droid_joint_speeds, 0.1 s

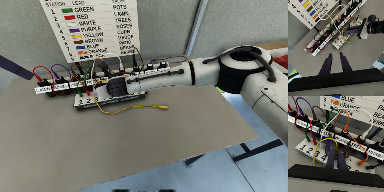R joints 87 -2 -108 83 40 -52 78, 558 174 65, 62 39 -68, 53 -85 0, 11. L joints 111 80 -82 112 101 -95 8, 427 366 270, 31 -15 -94, -43 -90 0, 32. Torso joints 330. Base. Head 0 50. Camera 146 0 495, 65 0 -76, 0 -100 0

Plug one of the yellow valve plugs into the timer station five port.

[0.05, 0.04, 0.03, 0.06, 0.04, -0.02, -0.03, 1.00, 0.01, 0.00, 0.01, 0.02, 0.00, -0.01, 0.02, 0.75, 0.001, 0.000, 0.000, 0.00, 0.00, 0.00]
